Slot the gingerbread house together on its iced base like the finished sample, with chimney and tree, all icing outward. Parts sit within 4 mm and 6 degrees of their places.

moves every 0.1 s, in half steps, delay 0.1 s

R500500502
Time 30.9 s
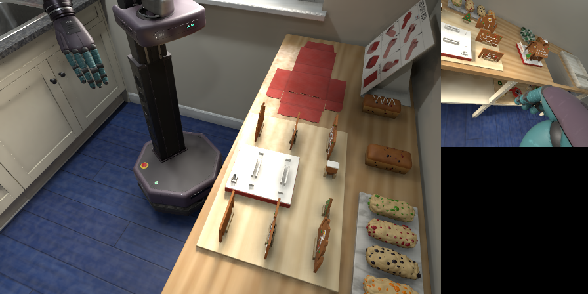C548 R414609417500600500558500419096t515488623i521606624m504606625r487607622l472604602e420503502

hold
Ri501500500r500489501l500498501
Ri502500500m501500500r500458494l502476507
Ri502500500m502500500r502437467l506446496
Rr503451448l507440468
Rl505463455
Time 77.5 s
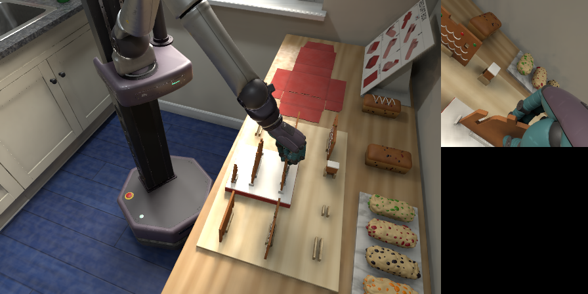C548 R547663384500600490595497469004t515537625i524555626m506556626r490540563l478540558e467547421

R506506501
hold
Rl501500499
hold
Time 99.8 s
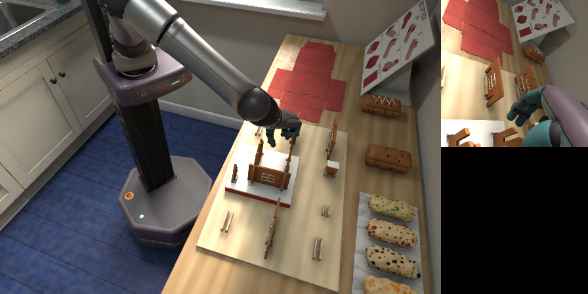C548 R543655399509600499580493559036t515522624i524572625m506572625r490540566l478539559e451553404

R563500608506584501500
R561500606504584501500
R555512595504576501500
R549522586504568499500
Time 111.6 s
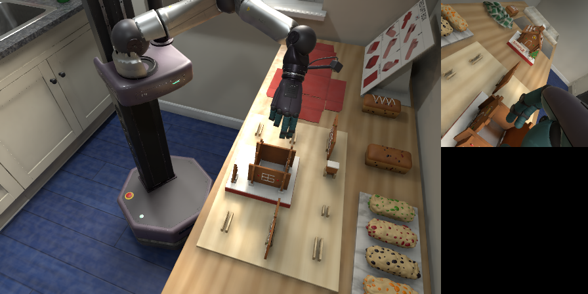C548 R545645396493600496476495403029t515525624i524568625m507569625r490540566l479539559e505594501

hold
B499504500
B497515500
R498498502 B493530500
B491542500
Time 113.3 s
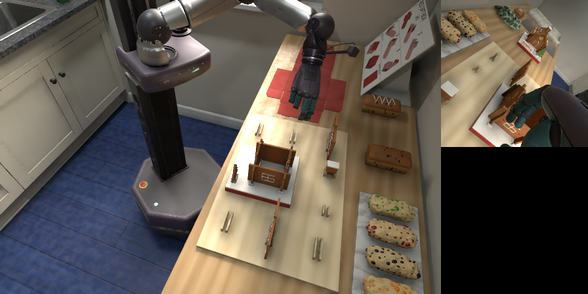C548 R561645414493600496476495403029t515525624i524568625m507569625r490540566l479539559e521594519

R498504500
R498516500e500520500
R498534500e500538500
R496550501e500554500
R496562501e500560502
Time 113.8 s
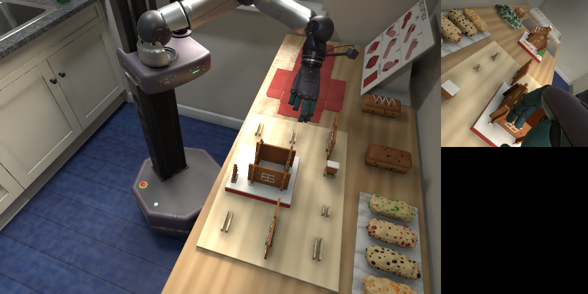C548 R561647414493600496476495403029t515525624i524568625m507569625r490540566l479539559e521596519

R496562501e500558502
R496558501e500556500
R498554500e500556500
R498554500e500558500
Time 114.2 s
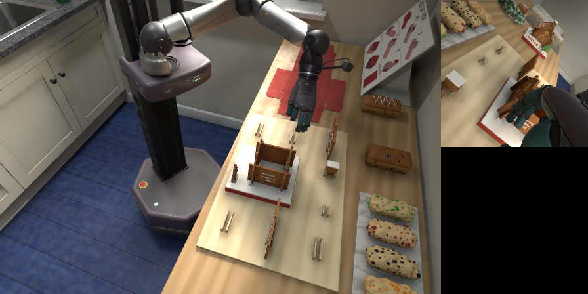C548 R561658414493600496476495403029t515525624i524568625m507569625r490540566l479539559e521606519

R498554500e500558500
R496556501e500558500
R496556501e500558500
R496550501e500556500
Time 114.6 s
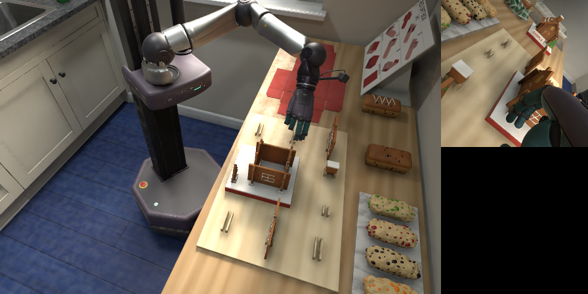C548 R561667414493600496476495403029t515525624i524568625m507569625r490540566l479539559e521615519

R498536500e500548500
R498518500
hold
hold
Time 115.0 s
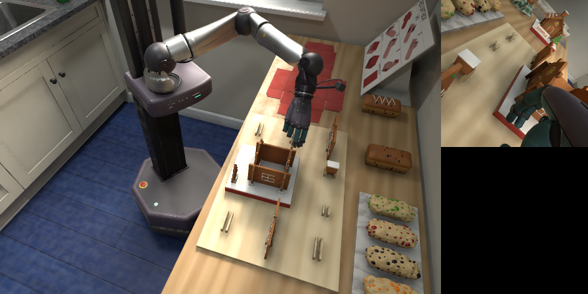C548 R561674414493600496476495403029t515525624i524568625m507569625r490540566l479539559e521624519

hold
hold
hold
R498482500t500496500i500504500m500504500
R498458500
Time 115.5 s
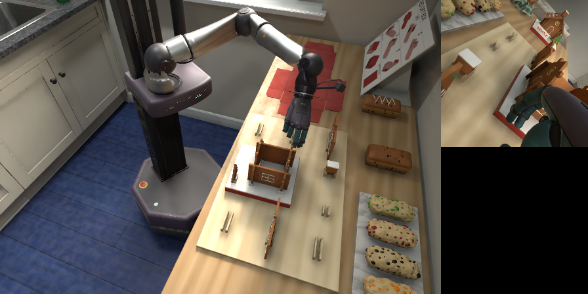C548 R561674414493600496476495403029t515525624i524568625m507569625r490540566l479539559e521624519

R497416494500498500500
R493386487500492500500e489444486
R482374459500476498500e485422474
R470382428502458498500e478404461
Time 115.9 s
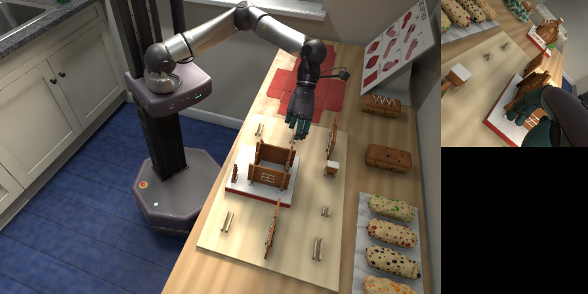C548 R561661413493600496479495402036t515521624i524572625m507573625r490540566l479539559e520618518

R453416393502440498500
R444450368501426496500
R440482355501418496500
R439496351501416494500e431360342
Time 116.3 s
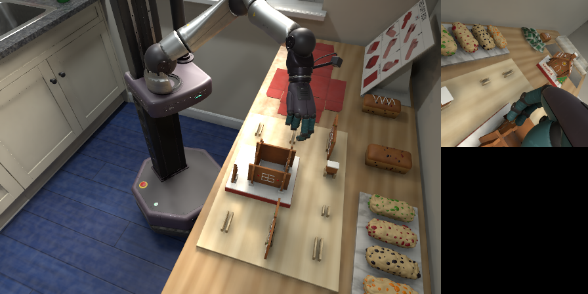C548 R554647395496600496513497401037t515521624i524572625m507573625r490540566l479539559e516600508

R440500355499416494500e419378322
R438500359499420494500e420414316
R442500365499422494500e428450314
R444504366499424494500e440486314
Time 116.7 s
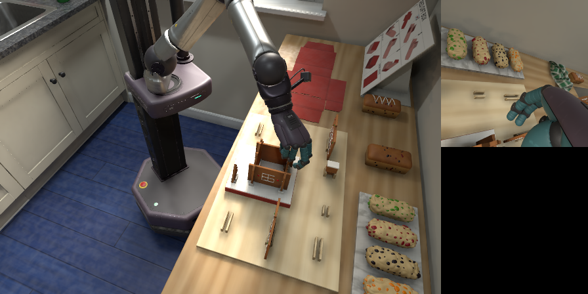C548 R544648371500600496557497418037t515521624i524572625m507573625r490540566l479539559e504578480

R448524365499424492500e450522310
R449556361499422492500e455562299
R452578377501430494500
R462578406501446494500
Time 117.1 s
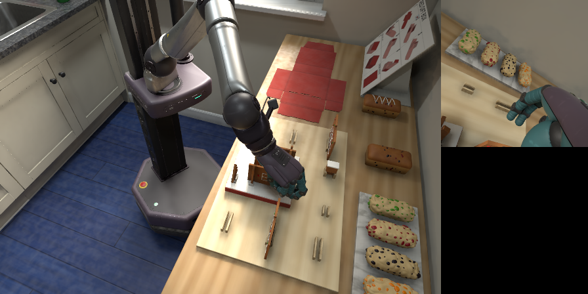C548 R536653348503600497587496451037t515521624i524572625m507573625r490540566l479539559e495580449

R475558444501466496500
R487532476
hold
hold
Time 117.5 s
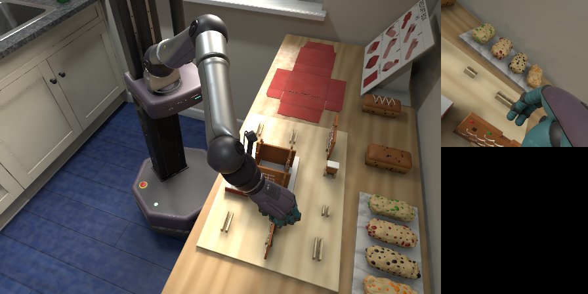C548 R532662338505600498595494469037t515521624i524572625m507573625r490540566l479539559e491591429

hold
R498500500
hold
hold
R500500500
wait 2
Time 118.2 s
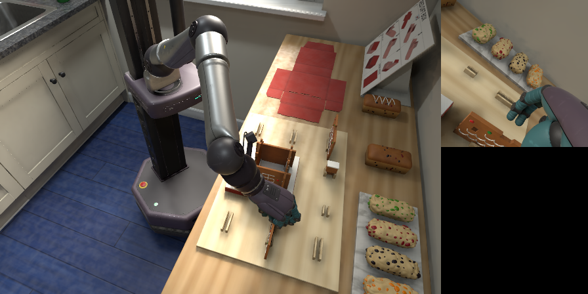C548 R532662338506600498595494469037t515521624i524572625m507573625r490540566l479539559e490591429

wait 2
R498508502
R499518504500498498500
R499534504
R498540502t500506500i500495500m500494500
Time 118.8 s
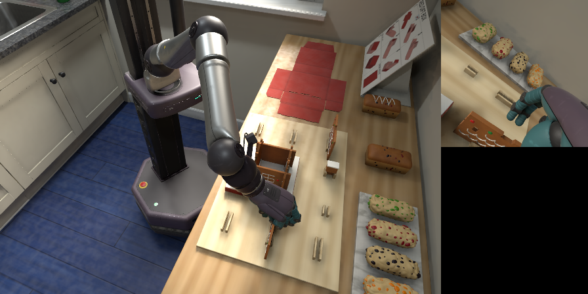C548 R533664338506600498595494469037t515521624i524572625m507573625r490540566l479539559e491592429

R500538500502500500500t500504499i499499500m500498499
R500528500t501518496i499493499m499492498r500500498l500500499
R500516500t500504500i500496500m500496500r500500501l500500501
Rm500497501r500500501l500500501
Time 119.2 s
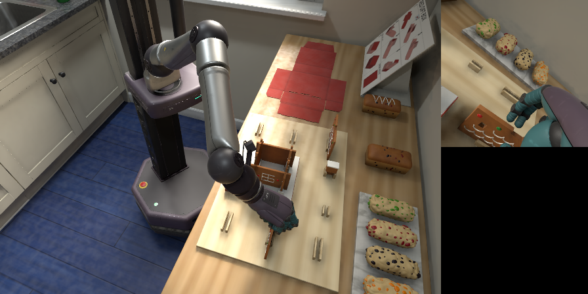C548 R533670338506600499595494469025t516528623i523569625m506568624r490540565l479539559e491594427

Rt499497502i500498501m500498501r500500501
Rt499501501i500497501m500496501
Rt500503500i500496500m500495500
Rt500504500i500494500m500495500
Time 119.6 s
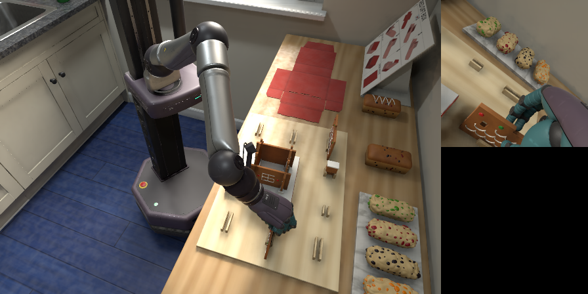C548 R533671338506600499595494469019t515530624i524564626m506564625r490540566l479539560e491594427

Rt500504500i500494500m500494500
Rt500504500i500495500m500495500
Rt500504500i500494500m500495500
Rt500504500i500494500m500494500
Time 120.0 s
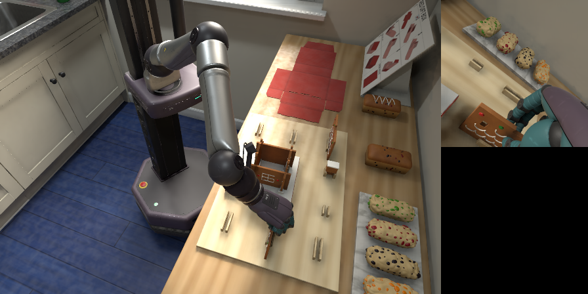C548 R533671338506600499595494469007t515535624i524557626m506557626r490540566l479539560e491594427

Ri500494500
Rt502517493i498492496m499493495r500500498l500500499
Rt504533484i496486492m499487491r500500497l500500497
Rt506542474i495481488m498482487r500500497l501500497
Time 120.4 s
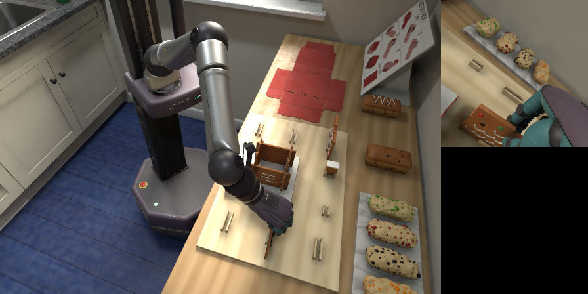C548 R533671338506600499595494469002t515536625i524552626m506553626r490540566l479539560e491594427

Rt506540476i495480489r500500497
R498498502i495479490m495480488r500500497l501501498
Rt506539477i495478489r500500497l501500498
Rr500500497l500500498
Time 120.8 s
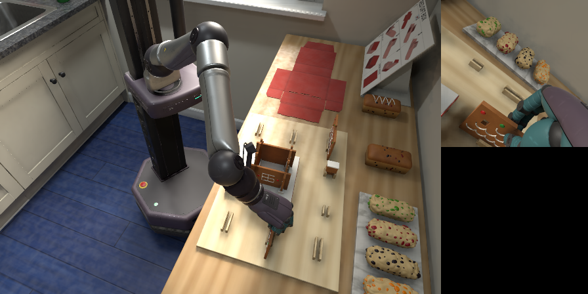C548 R533671338506600499595494469000t515539623i523554625m507554625r490540562l479540556e491594427

Rr500500497l500500498
hold
Rr500501498l500501498
hold
hold
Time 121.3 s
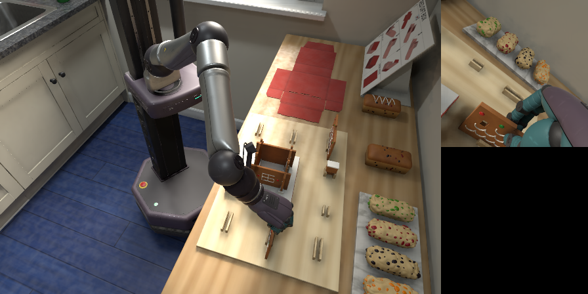C548 R533671338507600499595494469000t515539623i525553625m507554625r490541558l479541552e491594427

R496498503r499501499l500501499
hold
hold
Rr500501499
R498498500
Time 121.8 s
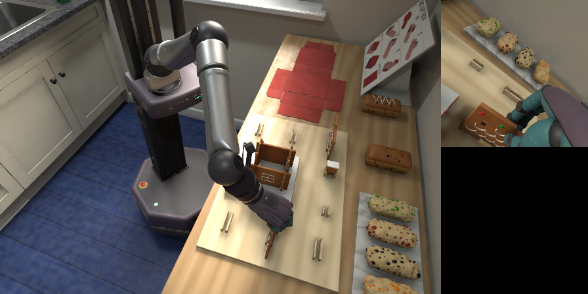C548 R533671338507600499595493469000t515539623i525553625m507554625r490542556l478542551e491594427

hold
R498488500
R496472503
R497438507e501482516
R498400513502504502500e499470527
R501368524507514505500e500458541
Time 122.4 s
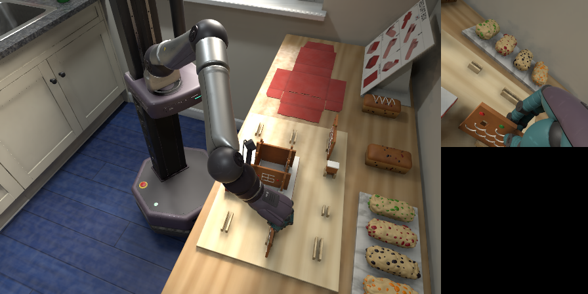C548 R533667338507600499595493469000t515539623i525553625m507554625r490542556l478542551e491592428

R504348540516528509500e502450555
R507354556527544513500e510454563
R509372570534558518500e521464565
R511410577539566521500e528478562
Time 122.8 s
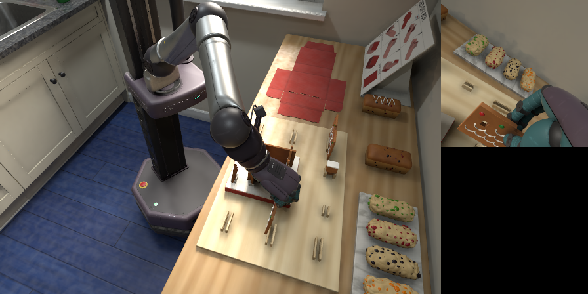C548 R533644344503600506590500457000t515539623i525553625m507554625r490542556l478542551e491584436

R514444585541570523500e534490561
R515474587543572522500e537498554
R513490589543572522500e536504548
R511498588543572522500e533506543
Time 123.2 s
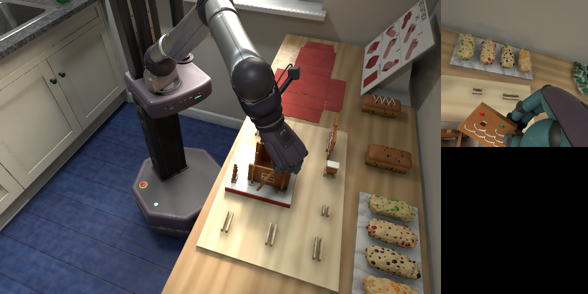C548 R536632359498596529566523428000t515539623i525553625m507554625r490542556l478542551e496581447

R507504588543572522500e529510537
R507506588543570522500e527510534
R509508588543570522500e526512530
R508522586543570522500e526514528
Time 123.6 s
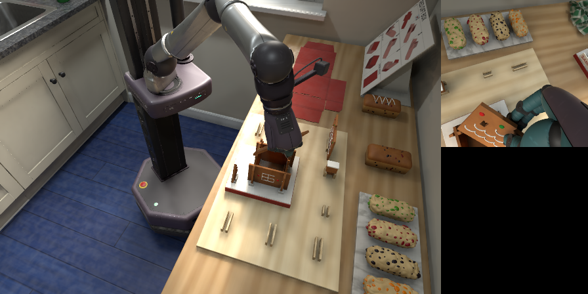C548 R538632374504586551528548417000t515539623i525553625m507554625r490542556l478542551e501582455

R506544584541568521500e528516529
R502570573536558518500t507539477m497479487r500501499e528520529
R501588559527544513500e529524523
R499586537518528509500
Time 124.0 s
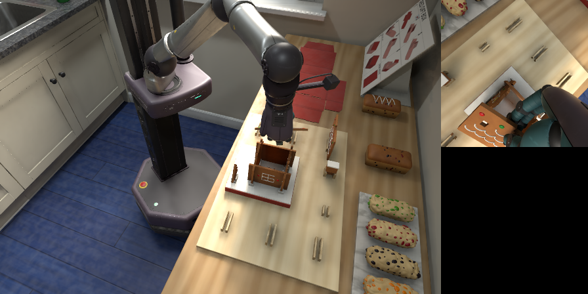C548 R540638389518573566490568427000t515539623i525553625m507554625r490542556l478542551e505584461

R499570518
R497542507
R498520500
R496506501
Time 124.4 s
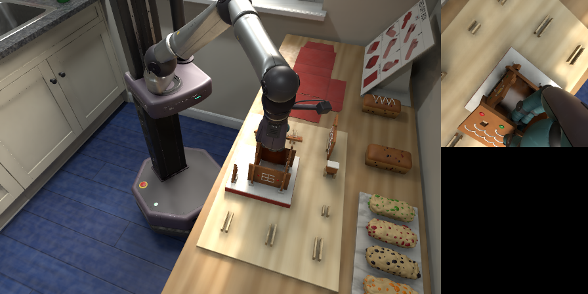C548 R541650394523569569479572435000t516539623i525553625m507554625r490543556l478542551e508587462

hold
hold
hold
R497504496497500505500
R497508494495500507500
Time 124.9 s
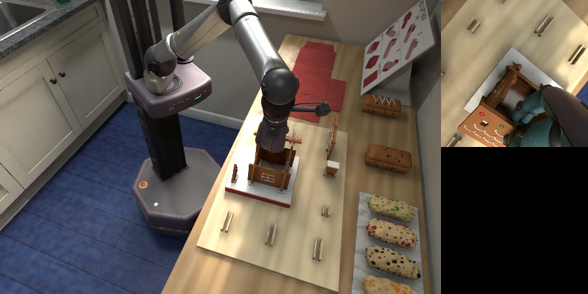C548 R540651394523569569479572434000t516539623i525553625m507554625r490543556l478542551e509587463

hold
R498504498
R496500501
hold
hold
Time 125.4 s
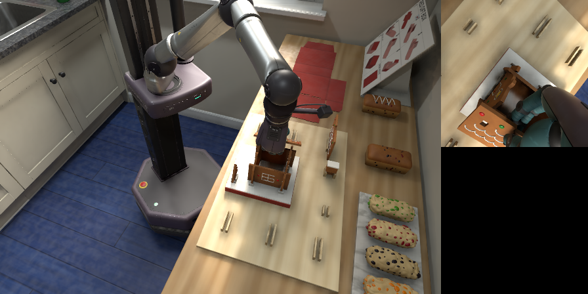C548 R540652393521571567476570433000t516539623i525553625m507554625r490543556l478542551e510588463

hold
R496500499
R495502497500502502500
R495504495
R495506493
R495508493
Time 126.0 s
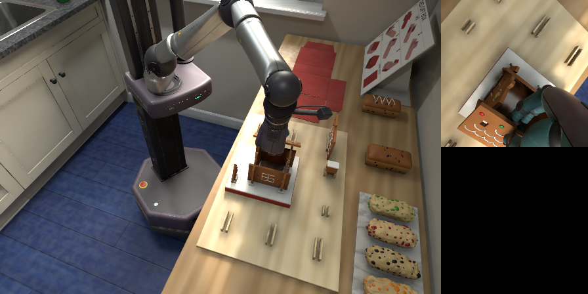C548 R540653392521571567475570433000t516539623i525553625m507554625r490543556l478542551e510588462

R495508493
hold
R496502499
hold
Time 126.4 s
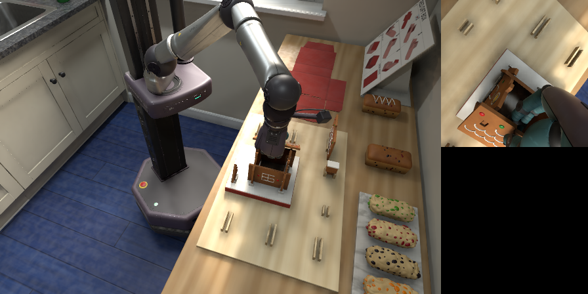C548 R540654391521571567475570433000t516539623i525553625m507554625r490543556l478542551e510589461

Rt508539477i493478488m497478486
hold
hold
R497502496500498498500
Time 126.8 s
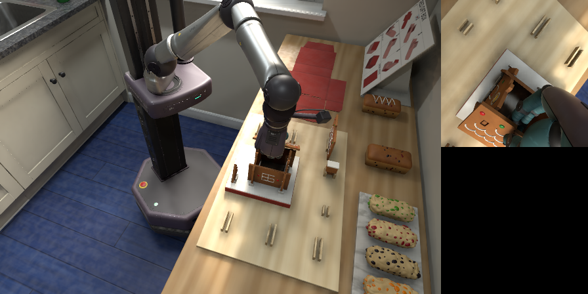C548 R540655391521571567475570433000t516539624i524553625m507553625r490543556l478542551e510589461

R497504493
R497506493
R497502494
hold
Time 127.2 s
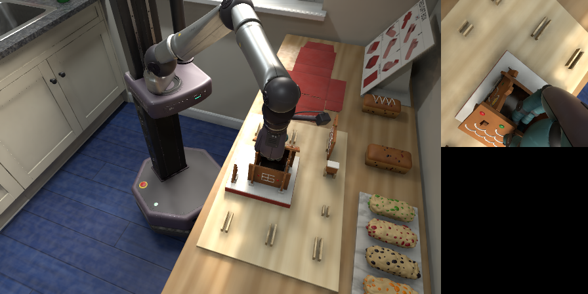C548 R539656390521571567476570433000t516539624i524553625m507553625r490543556l478542551e510590460

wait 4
R496498499
hold
hold
Rt504522491i497488495m499489494
R498498498t500501500i500500501m500499500
R497496496t500498500i500502500m500502500
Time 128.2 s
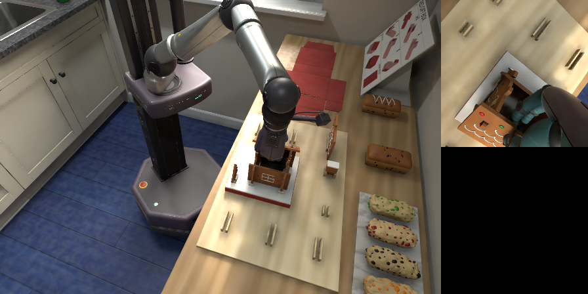C548 R539655390521571567476570433000t516538624i525553625m507554625r490543556l478542551e510590460

R497494494t500497499i500504499m500504499
Rt500491499i501512500m500511499r500499502l500499502
Rt500486500i499515500m499514500r500498506l500499504
Rt499491501i499510500m499510501r500499504l500499503
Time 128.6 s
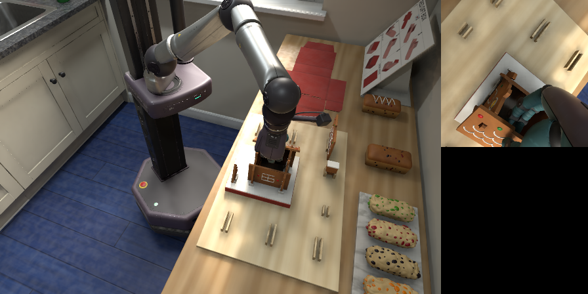C548 R539655389521571567476570433016t516531623i525562626m507562625r490542557l478541552e510590459

R496498501l501498503
Rr500498503l501498503
Rt500501500r500498504
R495494497
R494486489r500500502l500500502
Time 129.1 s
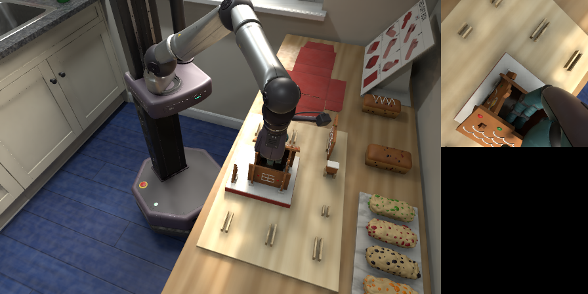C548 R539655389521571567476570433029t515524624i524569625m506569625r490539563l479538557e510590459

R494474481498498500500
R494462477r500501501
R506446489491488506500r500501501l500501501e499500494
R525430512483476509500e504494522
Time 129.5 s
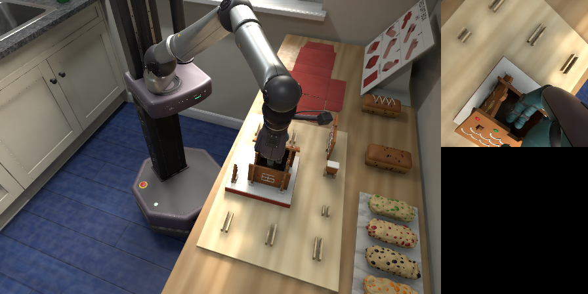C548 R539652386520572567476570432029t515525624i524569625m506569625r490540565l478538559e509590457

R550430539470460516500t500496500i499504500m500504500r500500501e515492558
R569446562461448522500e523496589
R578470577454440525500e529504610
R583484584452436527500i500501500e528512623
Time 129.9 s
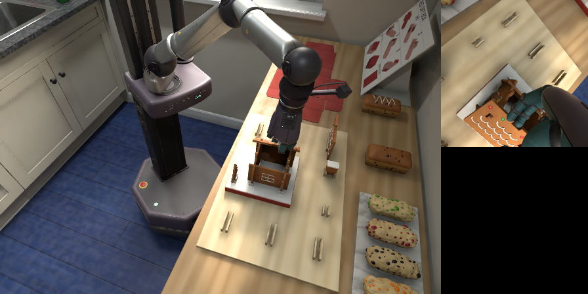C548 R545641390502581558485558420035t515522624i523572625m506572625r490540566l478539560e510588464

R582494586452436527500e524518626
R580496587450434528500e518524627
R580500587450434528500e512530626
R580500587450434528500e505536623
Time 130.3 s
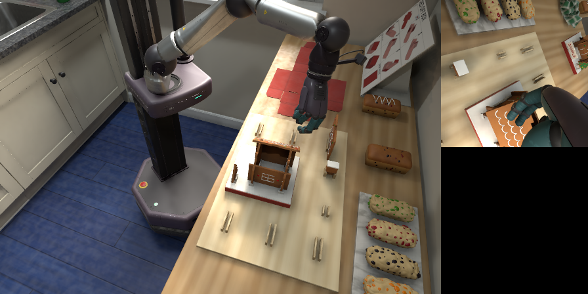C548 R558640403471591529511533406037t515521624i523572625m506573625r490540566l478539560e515591485

R580502587452434527500e502540616
R579502585452434527500e497544611
R579502585452434525500e492548607
R578502587450434526500
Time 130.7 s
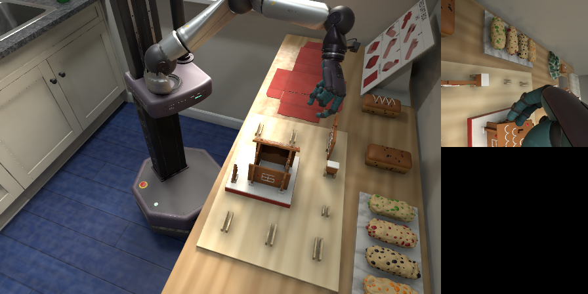C548 R571640416453587488544511411037t515521624i523572625m506573625r490540566l478539560e515597505

R575502585450434526500
R573502584450436528500
R571508582452436527500
R569524583452436527500
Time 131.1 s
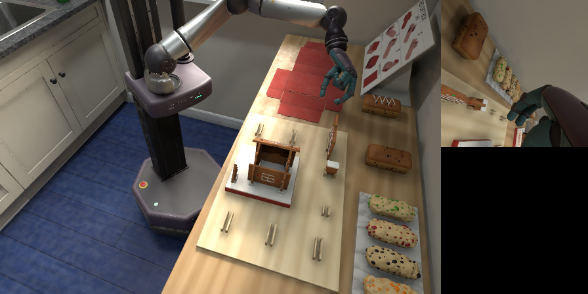C548 R584640428454570446574497433037t515521624i523572625m506573625r490540566l478539560e512605522

R564554577456438525500
R556592567461446520500
R540624547470460516500e496612554
R524640528481476510500
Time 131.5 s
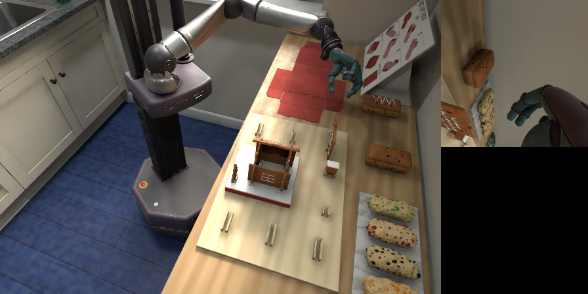C548 R596647440470546417593496464037t515521624i523573625m506573625r490540566l478539560e509616535

R509628513
R501600504
R498564500
R498532500
